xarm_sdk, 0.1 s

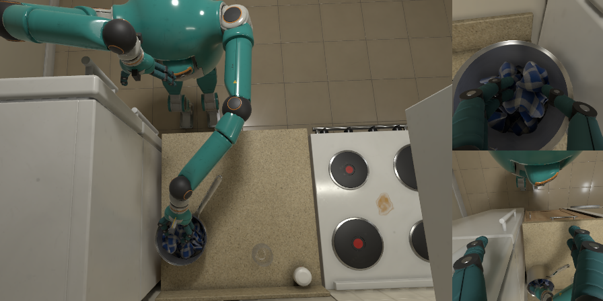R 301 -43 336, 0 0 -100, 0 100 0, 126, tips 0 -75 146, 12 74 147, -12 74 147. L 773 -5 104, 64 -21 -74, -30 -95 1, 44, tips 0 31 145, 12 -30 146, -12 -30 146. Camera 684 184 1152, -19 0 -98, 4 100 -1
right.set_servo_cartesian([301.5, -42.9, 335.5, 179.9, 0.0, 179.9])
right.set_gripper_position(850)
right.move_thumb(0.0, -74.9, 145.6)
right.move_index(11.5, 73.6, 146.7)
right.move_middle(-11.5, 73.6, 146.7)
left.set_servo_cartesian([773.4, -4.5, 104.1, 179.4, -42.2, -16.9])
left.set_gripper_position(299)
left.move_thumb(0.0, 31.4, 145.2)
left.move_index(11.5, -30.1, 146.3)
left.move_middle(-11.5, -30.1, 146.3)

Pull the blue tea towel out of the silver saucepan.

right.set_servo_cartesian([301.3, -42.8, 335.7, 179.9, 0.0, 180.0])
left.set_servo_cartesian([783.7, -7.2, 80.7, 179.5, -42.4, -16.9])
left.set_gripper_position(303)
left.move_thumb(0.0, 31.5, 145.3)
left.move_index(11.5, -30.2, 146.1)
left.move_middle(-11.5, -30.2, 146.1)
